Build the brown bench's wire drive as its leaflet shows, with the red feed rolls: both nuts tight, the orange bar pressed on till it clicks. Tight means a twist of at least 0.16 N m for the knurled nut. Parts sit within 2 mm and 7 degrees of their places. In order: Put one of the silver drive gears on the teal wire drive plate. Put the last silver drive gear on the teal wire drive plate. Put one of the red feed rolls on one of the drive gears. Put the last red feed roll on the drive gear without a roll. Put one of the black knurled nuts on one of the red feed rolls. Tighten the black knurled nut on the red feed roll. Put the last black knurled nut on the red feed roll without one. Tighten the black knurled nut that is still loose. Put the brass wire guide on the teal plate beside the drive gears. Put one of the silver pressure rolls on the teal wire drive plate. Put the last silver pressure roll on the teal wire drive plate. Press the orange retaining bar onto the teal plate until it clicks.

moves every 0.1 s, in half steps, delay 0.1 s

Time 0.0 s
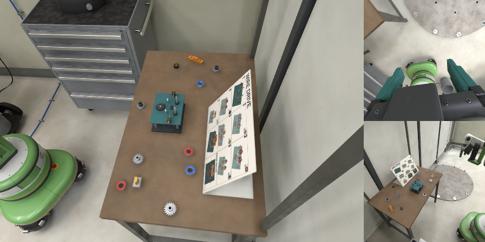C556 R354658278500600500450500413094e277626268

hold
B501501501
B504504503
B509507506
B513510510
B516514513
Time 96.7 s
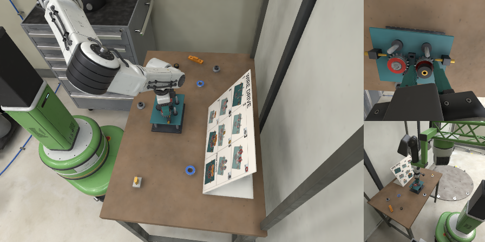C556 R471709407500600500527500404037e444594352

R500498500500458500500
hold
hold
hold
hold
R498500499500532500500
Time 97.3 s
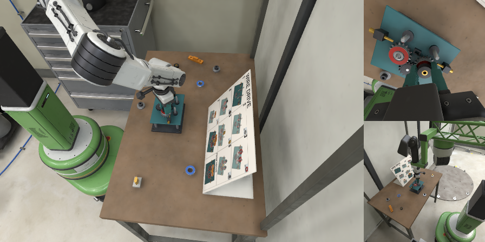C556 R471709407500600500554500416029e448590355

R498500499499580502500e457544472
R498500499499610502500e436568466
R498500499500620500500e436566470
R498500499500622500500
R498500499500622500500e449558486
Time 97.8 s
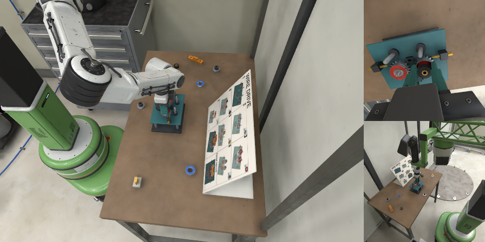C556 R471709407500600500476500403029e438601349

R499500502500622500500
R499500502500622500500
R499500502500622500500
R499500502500622500500e452562501
R501500503500622500500
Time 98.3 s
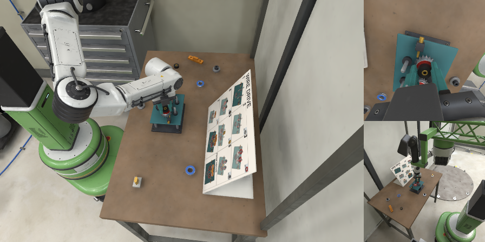C556 R471709406500600500402500480029e426615347

R501500503500620500500
R501500503500618500500e456564513
R501500503500614500500
R503500503501614498500e467552517
R504500501501616498500
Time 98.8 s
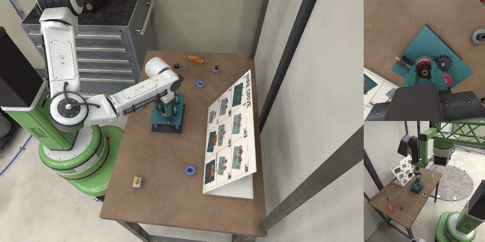C556 R471709407499600500437500578029e414632350

R504500501501620498500
R504500501501620498500e458570535
R504500501501620498500
R504500500500622500500e462572547
R504500500500622500500
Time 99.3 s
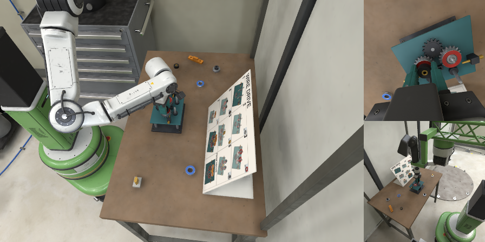C556 R470709407499600500541500591029e404647357

R504500500498622499500e467572562
R503500499498600499500
R503500499498552499500
hold
hold
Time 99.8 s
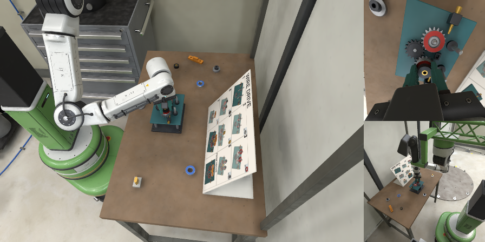C556 R471709407500600501594500535029e397662370

R500500500500500500500
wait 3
R500500500500500500515
R500500500500500500508
hold
hold
R500500500500498500500
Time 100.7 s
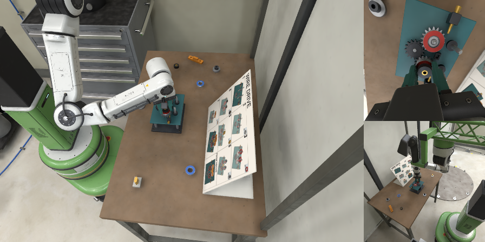C556 R471709407500600501594500534037e397662370

R500500500498464499500
R501500498498416499500
R501498496500386500500e529434443
R501498498502380501500
R500500500502380501500e534432451
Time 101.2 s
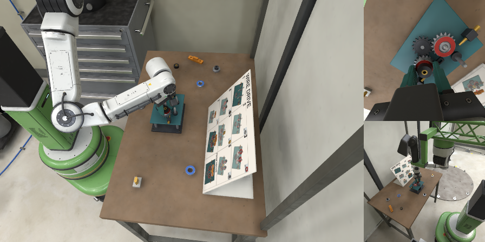C556 R471709407500600500565500576037e401653362

R500500500501380498500
R499498502501378498500e538432463
R500498500500378500500
R500500500502380501500e542434476
R500500500502380501500
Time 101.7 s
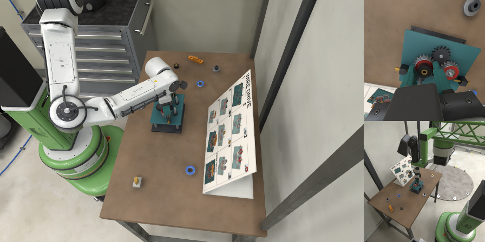C556 R471709407500600499459500591037e412635351

R500498500500380500500e541438484
R500498500500380500500
R500500500502378501500e542442493
R500500500502378501500
R500498500500380500500
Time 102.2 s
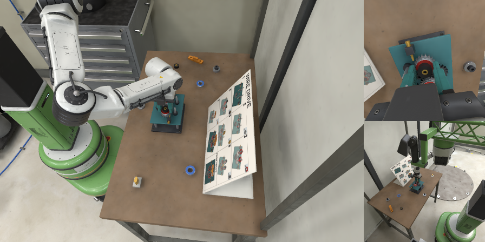C556 R471709407500600500400500503037e424618347

R500498500500380500500e543446504
R500500500500380500500
R498500499502380501500
R500498500502378501500e543450515
R500498500500378500500
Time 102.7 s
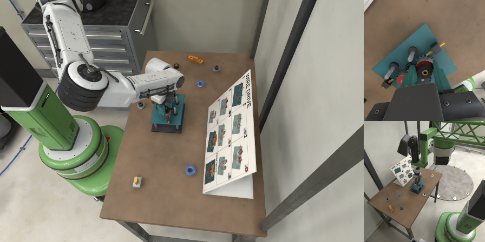C556 R471709407500600500453500412037e436603349

R500500500500380500500
R500500500500380500483e544458524
R500498500500414500500
R497498501500462500500
hold
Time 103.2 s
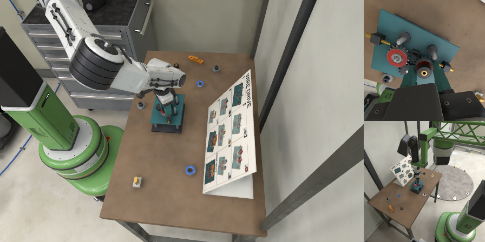C556 R471709407500600500552500414036e447592354

hold
hold
R500500500500502500500
R500500500500536500500
R500500500500584500500
R500500500500614500500e454546475
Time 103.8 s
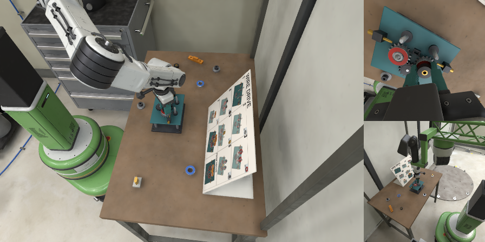C556 R471709407500600500546500411028e446592354

R500500500500620500500
R500500500500622500500
R500500500500622500500
R499500502500620500500e455556489
R499500502500620500500
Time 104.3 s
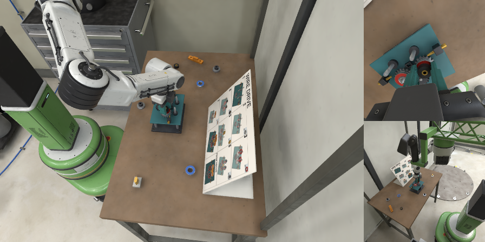C556 R471709407500600500443500418028e435604348

R499500502500622500500
R499500502500622500500e453560499
R501500503500622500500
R501500503502620501500
R501500503503620499500e452564511
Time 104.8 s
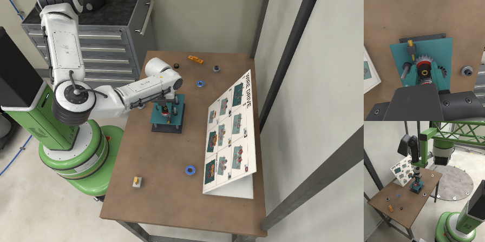C556 R471709406500600499401500516028e422620347

R501500503500622500500
R502500501500622500500e454570523
R504500501501620498500
R504500501501620498500
R504500501501622498500e457572537
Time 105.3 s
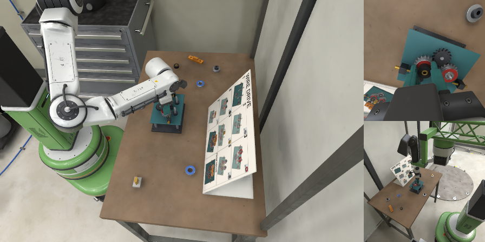C556 R471709407499600500471500596028e410637352

R504500501499622497500
R504500500498622499500e461574549
R503500499500620500500
R503500499498620499500e468570560
R503500499498586499500
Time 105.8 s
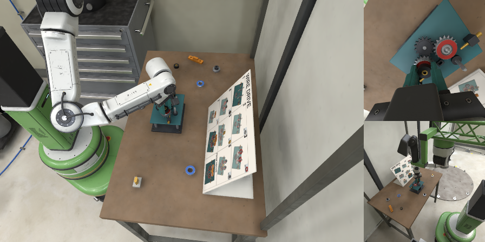C556 R471709407500600501574500568028e400655364

R503500499500538500500
hold
hold
R503500499500514500500e504496495
R503500499500528500500e506490490
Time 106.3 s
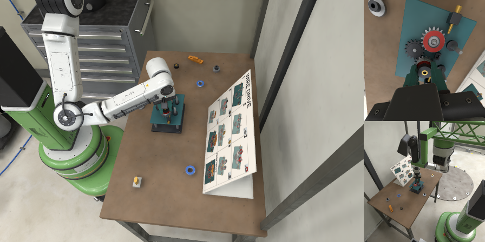C556 R471709407500600501594500534028e397662370

R503500499498532499500e508486486
R501500498500534500500e508486486
R501500498500534500500e508486486
R501500498499534502500e510486487
R501500498499534502500e510484487
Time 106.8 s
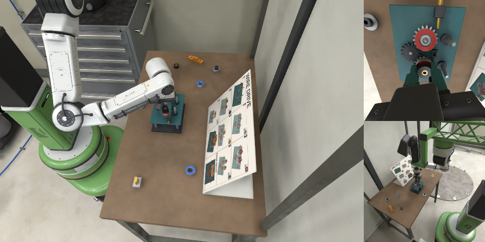C556 R471709407500600501600500507028e398659367

R501500498500536500500e509486488
R501500498500536500500
R500500500500536500500e502500501
R502500501500536500500e506494496
R502500501500534500500
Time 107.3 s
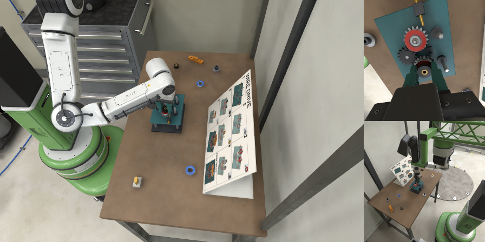C556 R471709407500600500597500476029e399657365

R502500501500522500500
hold
R502500501
hold
R502500501500502500500
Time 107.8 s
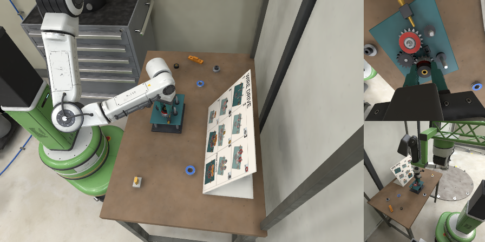C556 R471709407499600500592501461029e399657365

R502500501500512500500
R502500501500524500500
R502500501501530498500
R502500501499530497500
R502500501498520499500
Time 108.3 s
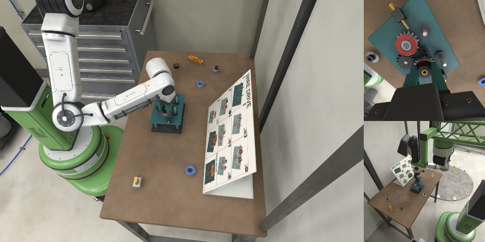C556 R471709407500600501585500447029e398659367

R500500500500510500500
hold
hold
R500500500500502500514
R500500500500502500509
hold
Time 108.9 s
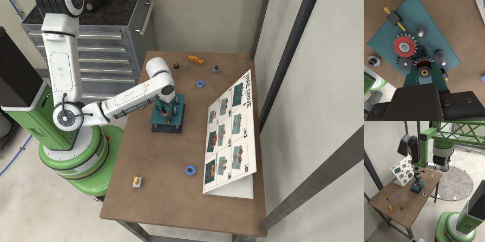C556 R471709407500600500582500443029e398660368

hold
hold
hold
R500490500
R500476500
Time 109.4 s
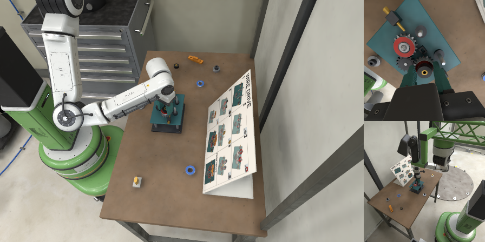C556 R471709407500600500581500442038e398660368

R501462513500494500512
R503454536500482500500
R506462554500456500500e566462470
R507478565500424500500e585442460
R508490566500404500500e599426457
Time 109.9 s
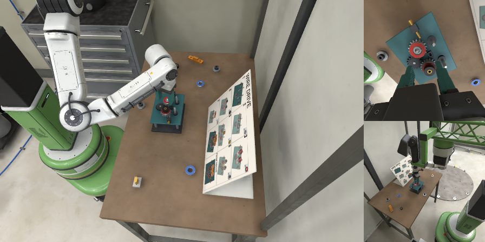C556 R472700415500600500593500462050e406656365

R507496565500398500500e597432472
R505500558500396500500
R506500556502396501500
R505500553502398501500
R505500552502398501500
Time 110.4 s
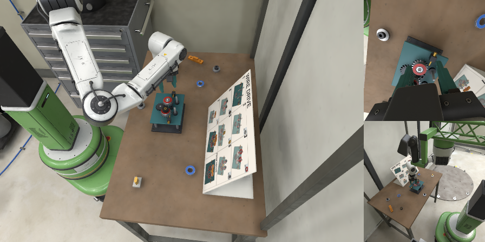C556 R474699431500600500585500553050e431641359

R504502549500398500500
R505504547500396500500e570468525
R505506547502396501500
R506508545502398501500
R504510545501398498500
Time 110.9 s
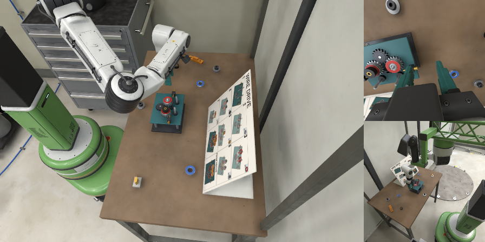C556 R475701444499600500505500600050e451631365

R505510543501396498500e558472538
R505510543502396501500e547486538
R505512543502398501500e546486542
R503514540500398500500e549478545
R503516540500396500500
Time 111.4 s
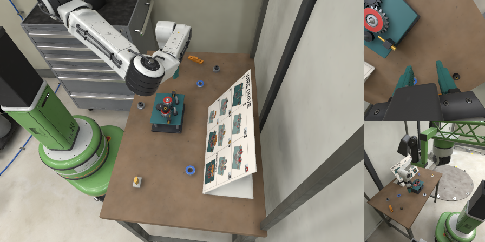C556 R477704456500600500421500561050e466624375

R505516541500396500500
R505516543502396501500
R503516542502398501500
R503516540500398500500
R505516543501396498500
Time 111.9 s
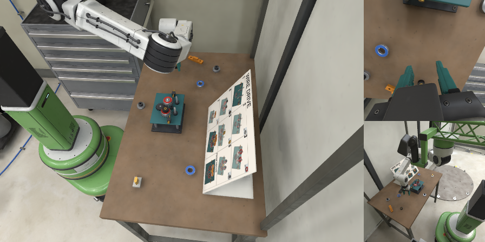C556 R478709467500600500404499470050e479617390

R505516543500396500500e530486559
R504516545500396500500
R503518546502396501500
R505518547502398501500
R505518547500398500500
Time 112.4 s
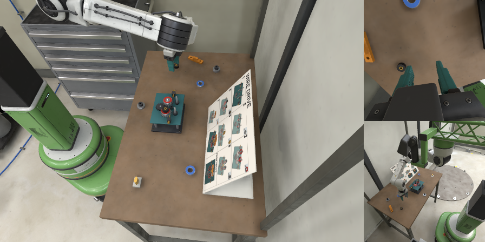C556 R479713479500600500470500405050e488612407

R505518552500396500500
R506520554500396500500
R506522554500400500500
R506522556500406500500
R504518549502422501500
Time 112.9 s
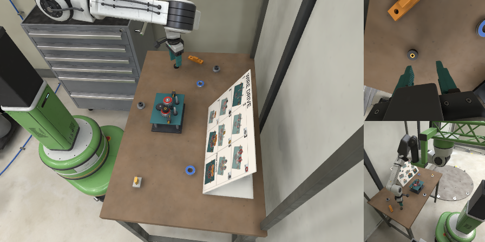C556 R481719493500600500559500420050e492611426

R502514538502444501500
R502508522501468498500
R501502509501486498500
hold
hold
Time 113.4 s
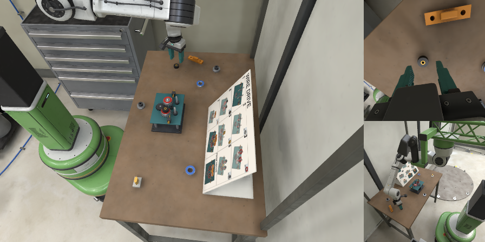C556 R482722500500600500584500446050e492613435

hold
R496512500
R491524501
R491534501
R494538500e491532505
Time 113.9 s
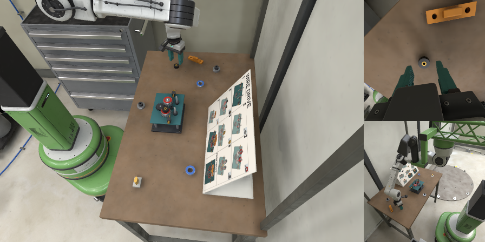C556 R480725500500600500584500446050e492615436

R496536499500498500500e491532505
R498530499e494522504
R500522500e496516505
R500514500e497512503
R500506500
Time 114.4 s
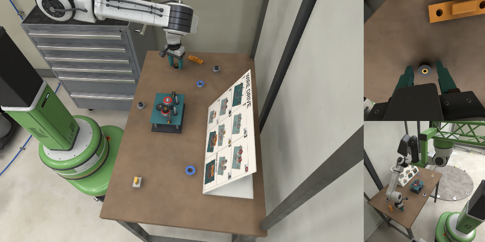C556 R480733500500600500585500447050e490621437

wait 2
R500500500500500500460
R500500500500500500460
R500500500500500500460
R500498500
hold
R500498500500500500460
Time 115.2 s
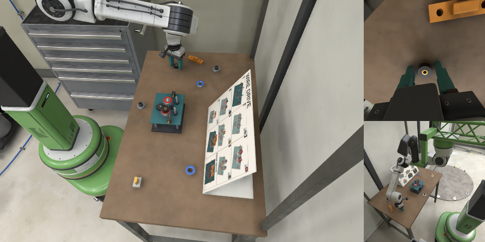C556 R480734500500600500585500447041e490622437

hold
hold
hold
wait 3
R498484499
R499464497
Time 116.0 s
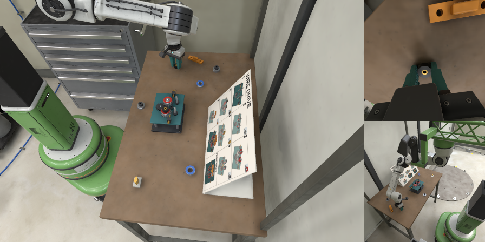C556 R480734500500600500585500447029e490622437

R499442487
R497428471
R494432439
R492444413
R490454399
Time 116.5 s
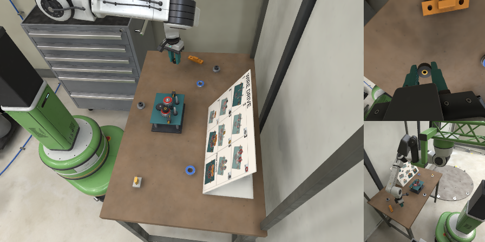C556 R479719493500600500585500447029e492610429

R489456397
R490458395
R490458395e475448406
R489458397e467444405
R490460395e460440411
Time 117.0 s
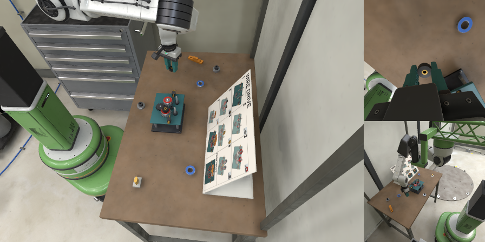C556 R477707466500600500585500447029e489595404

R491466393e452446414
R491472393
R489484392
R490494395
R492510413
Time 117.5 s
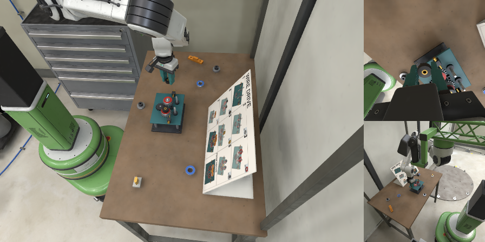C556 R474699437500600500585500447029e475580381

R494522433498500499500
R497528460
R498526482
R500516496
hold
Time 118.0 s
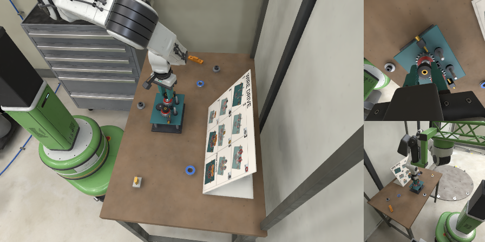C556 R472705422500600500585500447029e468580372

hold
hold
R502502501
R502504501501500503500
R502506501
R500506500
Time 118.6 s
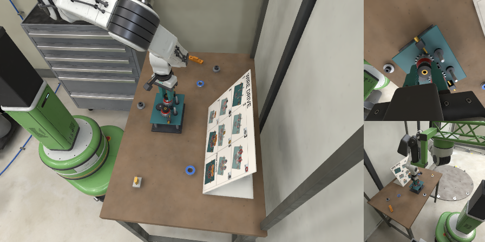C556 R473706422499600500585501447029e468581372

R500506500
R500504500
R500504500
R500504500
R500504500
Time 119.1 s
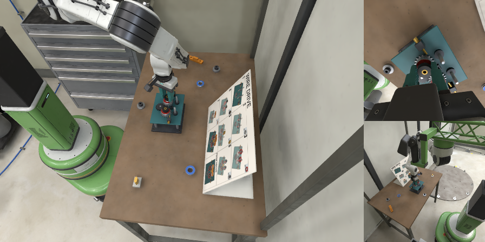C556 R473707422499600500585501447029e469583372

R500504500
hold
R500502500
hold
hold
R500500500
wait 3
R500502500500550500500e477526471
R500502500500600500500e457550451
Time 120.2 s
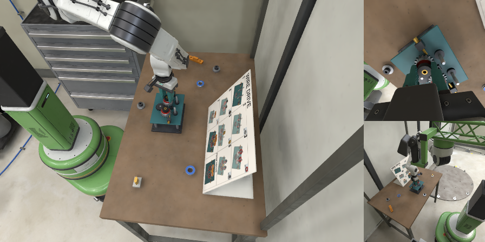C556 R473708422499600500585501447029e469583372

R500502500500620500500
R500504500498622499500
R500504500498622499500e457552462
R499502502500622500500
R499502502500622500500
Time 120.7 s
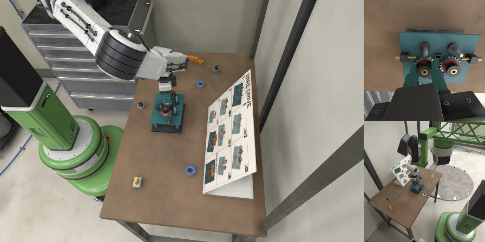C556 R473708422499600500499500400029e458596361

R499504502500622500500
R499504502500622500500e454562480
R499504502500622500500
R501502503500622500500
R501502503499622502500e456564491
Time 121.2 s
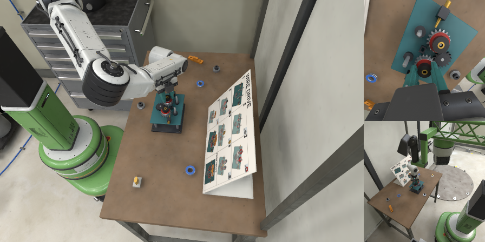C556 R473708422500600500409500458029e445610354

R501502503499622502500
R501502503500622500500e453566499
R501504503500622500500
R501504503500622500500e450572508
R501502503500622500500
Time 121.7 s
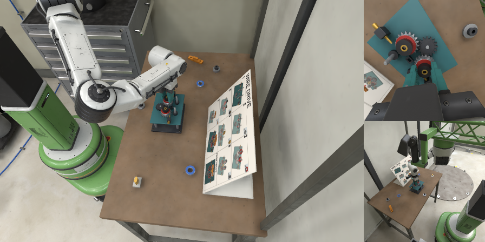C556 R472708422499600500423500563029e433626353

R501502503500622500500e450574519
R501502503500622500500
R501502503500622500500e451574532
R502504501498622499500
R502502501498614499500e458570541
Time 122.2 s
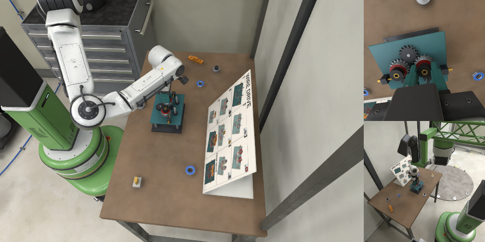C556 R472708422499600500523500597029e420645358

R502502501500572500500
R502502501500528500500
hold
hold
R500500500
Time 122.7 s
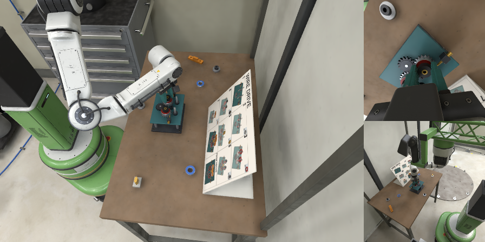C556 R472708422500600500571500571029e414654364

hold
hold
hold
R500500500500500500514
R500500500500500500508
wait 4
R500500500500496500500
R500500500500458500500
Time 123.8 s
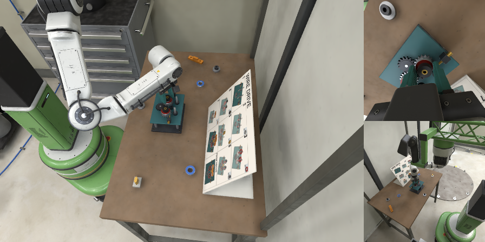C556 R473708422500600500571500571037e413654364

R502502501500412500500
R502500501500386500500e548434465
R500500500500380500500
R498498499502380501500e546432475
R500498500502380501500
